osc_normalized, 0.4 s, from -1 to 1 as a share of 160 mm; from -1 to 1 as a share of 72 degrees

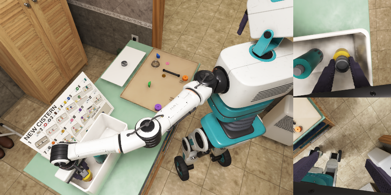R 335 -191 1179, 0 0 -100, 0 -100 0, 128. L -66 818 948, 0 0 -100, -73 68 0, 37. Base. Camera -344 604 1849, 53 -16 -83, -30 -95 0

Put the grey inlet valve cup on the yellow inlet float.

[0.000, 0.000, 0.000, 0.000, 0.000, 0.000, -1.00, 0.002, -0.003, 0.000, 0.000, 0.001, -0.529, 0.58, 0.000, 0.000, 0.000]
